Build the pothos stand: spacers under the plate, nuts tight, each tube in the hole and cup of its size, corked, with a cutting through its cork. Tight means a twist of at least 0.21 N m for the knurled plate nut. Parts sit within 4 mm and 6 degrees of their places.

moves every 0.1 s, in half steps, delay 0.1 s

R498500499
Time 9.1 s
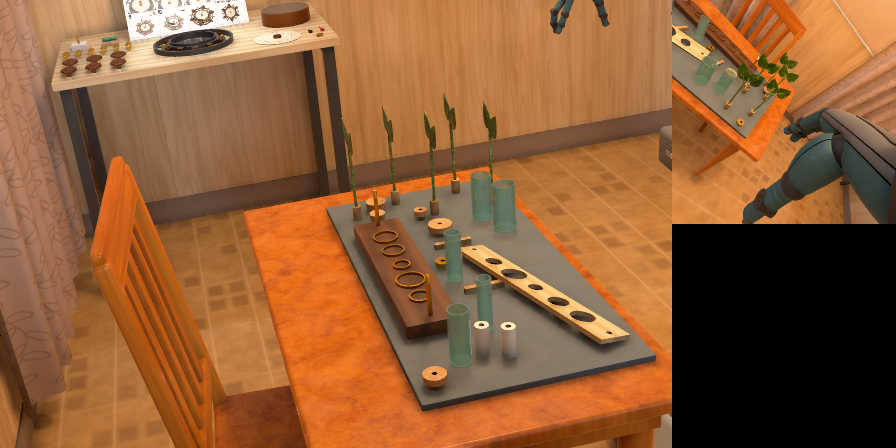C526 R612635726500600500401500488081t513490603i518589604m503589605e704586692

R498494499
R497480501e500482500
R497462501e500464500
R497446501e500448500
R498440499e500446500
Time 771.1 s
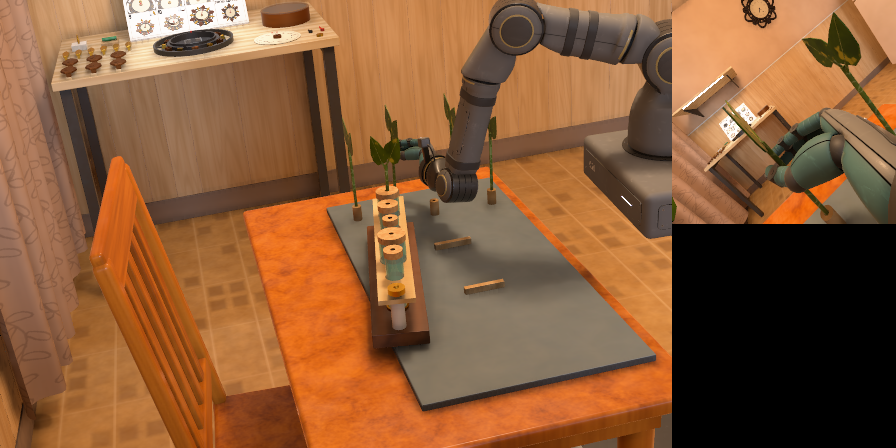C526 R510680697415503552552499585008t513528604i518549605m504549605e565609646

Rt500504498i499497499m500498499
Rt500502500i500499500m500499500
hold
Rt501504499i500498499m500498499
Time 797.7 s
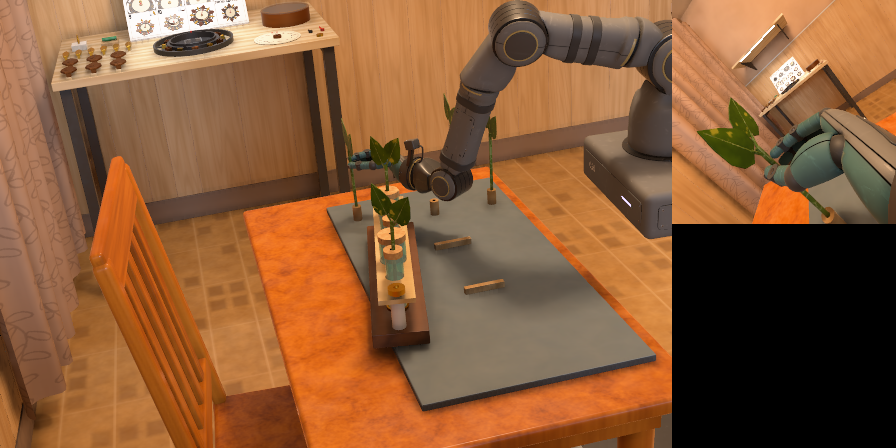C526 R490680685401503510510500600010t513527604i518549606m504550605e564611636

hold
hold
Rt500499500
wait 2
R498500500
hold
R498500498
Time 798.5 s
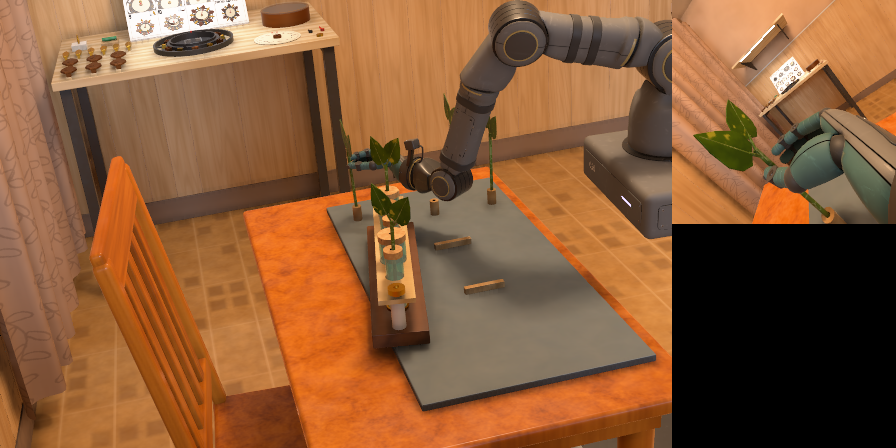C526 R490680684401503510510500600014t513526604i518553606m504553605e564611636

hold
hold
R498498500
hold
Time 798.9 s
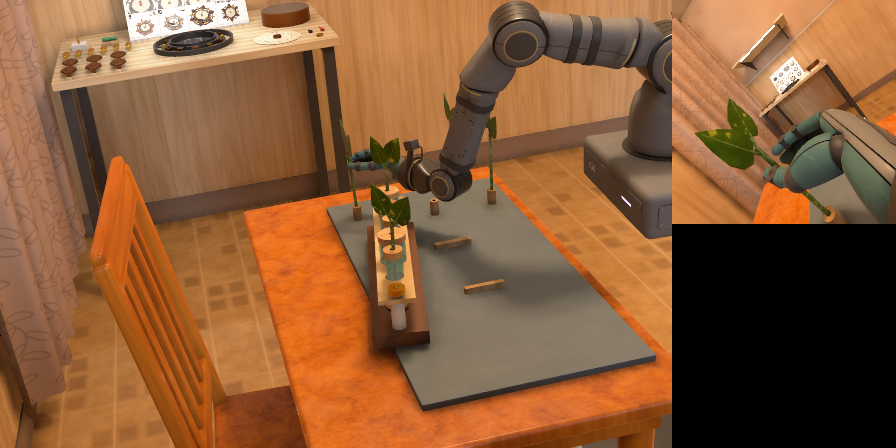C526 R490680684401503510510500600014t513526604i518553606m504553605e564611636

hold
R498500500
R496500501
hold
R498500502
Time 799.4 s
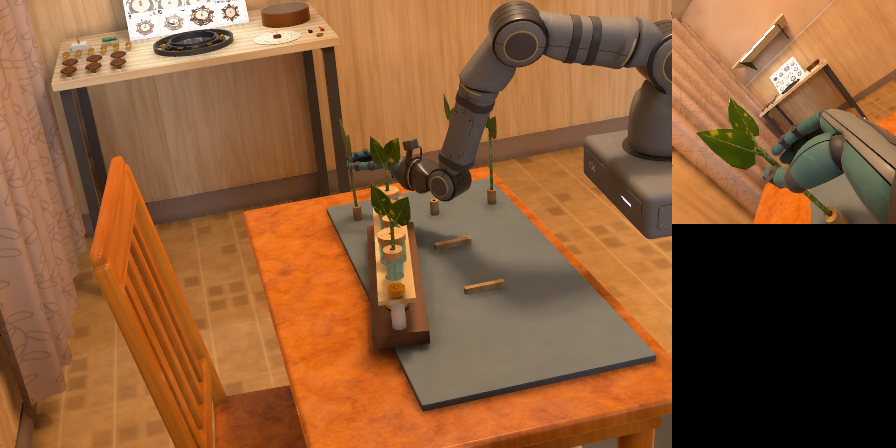C526 R489680684401503510510500600014t513526604i518553606m504553605e564611636

hold
hold
Rt500505500i500494500m500495500
hold
Rt500505500m500495500
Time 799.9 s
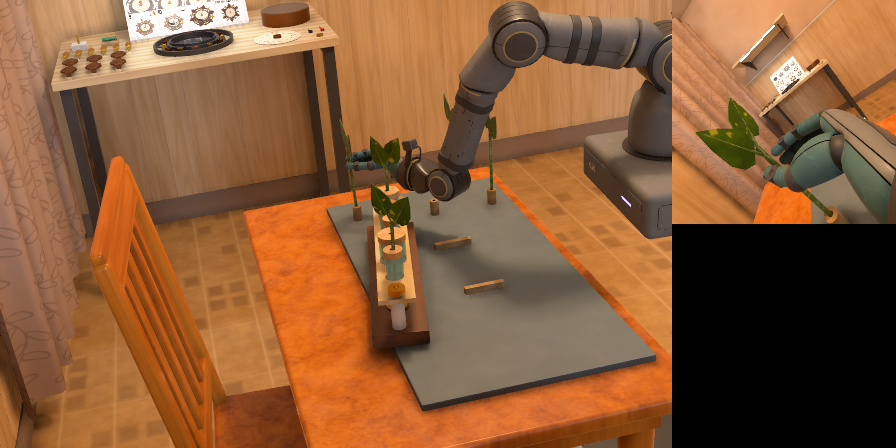C526 R489680684401503510510500600010t513528605i518550606m504551605e563611637

Rt500504499i499496499m500499499
Rt500502500i500499500m500499500
Rt500503499i500497499
Rt500505498i500496498m500498499
hold
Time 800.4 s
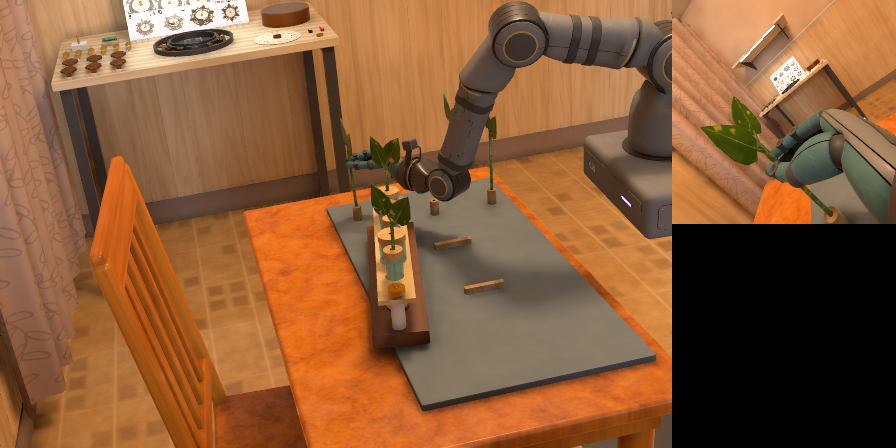C526 R489680684401503510510500600004t513531604i518547606m504548605e563611637

Ri499496499m500498499
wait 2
Rt500502500i500498499m500499500
Rt501500500i501500500m500501500
Rt500499500i500502500
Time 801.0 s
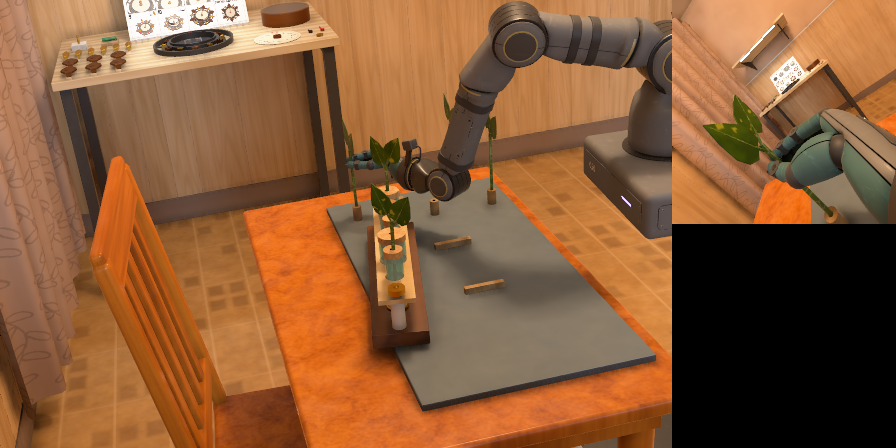C526 R489680684401503510510500600001t513532604i517545605m504547605e563611637

Rt500498500i500502500m500502500
Rt500498500i500503500m500503500
Rt500498500i500505500m500503500
Rt500497500m500503500
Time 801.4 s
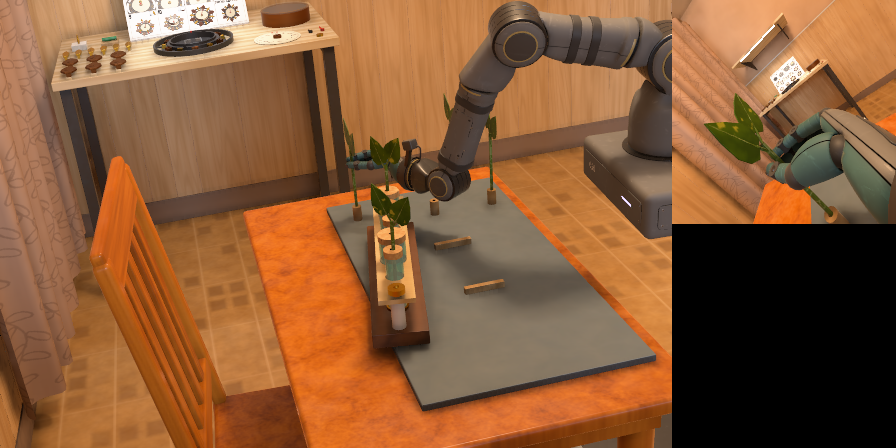C526 R489680684401503510510500600005t513530604i518547605m504549605e563611637

hold
hold
Ri500501500
hold
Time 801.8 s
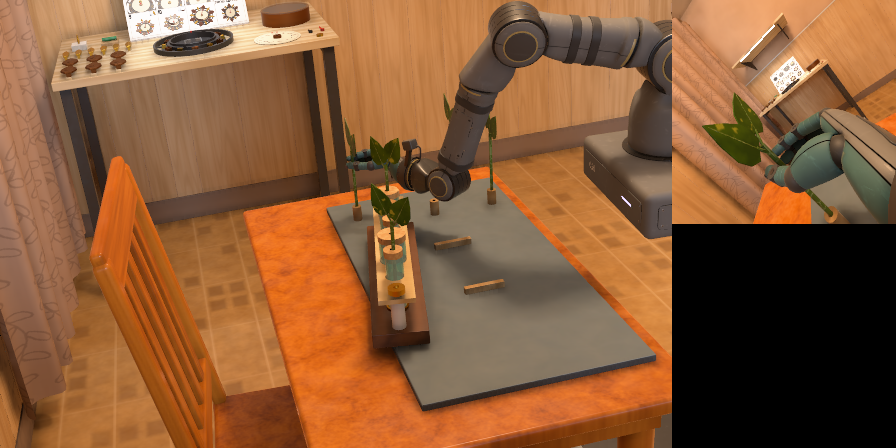C526 R489680684401503510510500600011t513528604i518551605m504551605e563611637

hold
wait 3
R502500502
hold
R504498499
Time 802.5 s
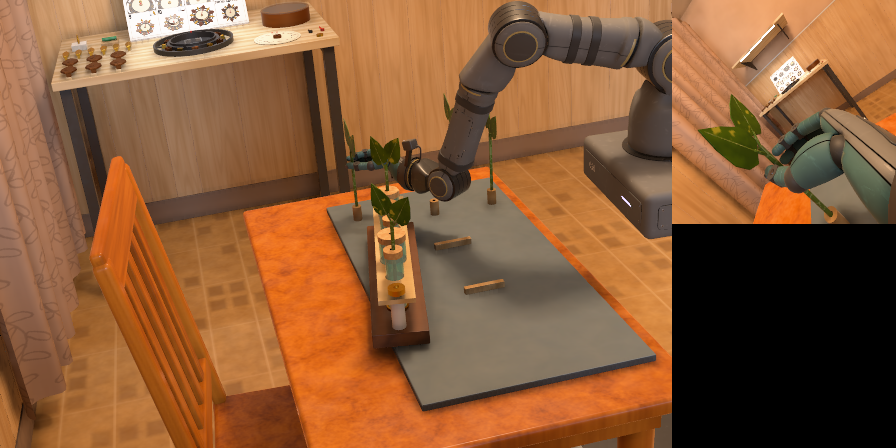C526 R489680684401503510510500600012t513527604i518552605m504552605e563611637

hold
hold
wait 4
R502500500
R504500497
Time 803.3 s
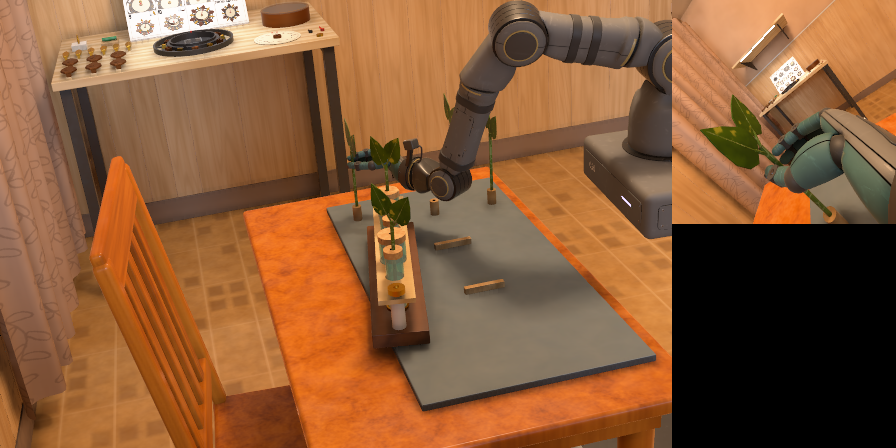C526 R489680684401503510510500600012t513527604i518552605m504552605e564611636

hold
R504498497
hold
hold
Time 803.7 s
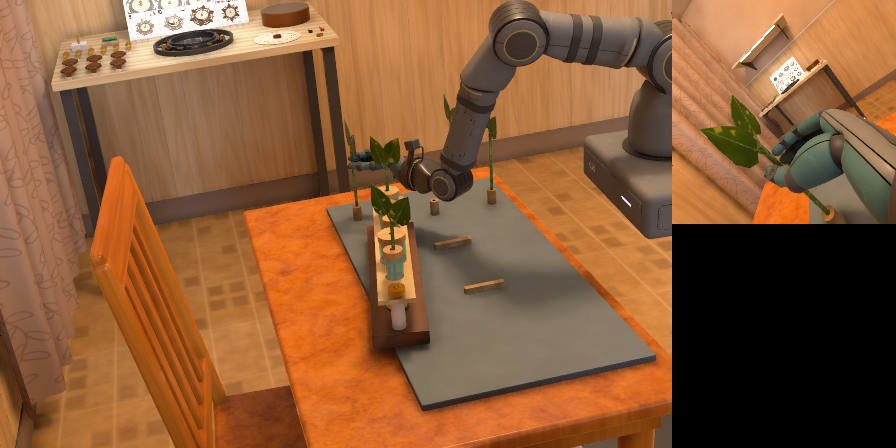C526 R490680684401503510510500600012t513527604i518552605m504552605e564610636

R500500500
hold
R500500500
hold
hold
R502498498
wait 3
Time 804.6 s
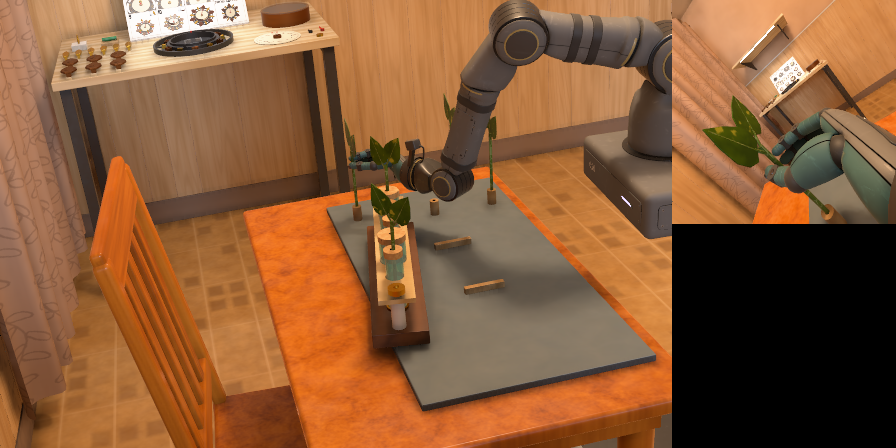C526 R490679683401503510510500600012t513527604i518552605m504552605e564610636

R500500500
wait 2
Rt500503500i500496500m500496500
hold
Ri500495500
Rt500501500i500499500m500501500
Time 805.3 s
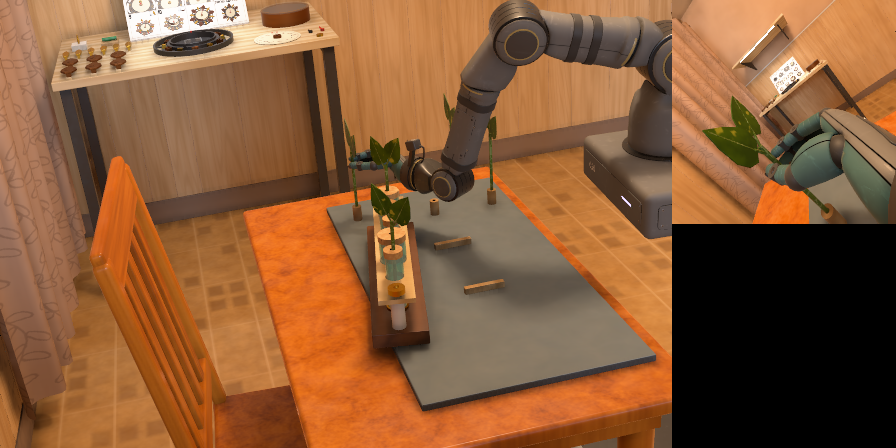C526 R490679683401503510510500600006t513530604i518549605m504548605e564610636

Rt500504499i500497499m500499500
hold
hold
hold
R500496500i500498499
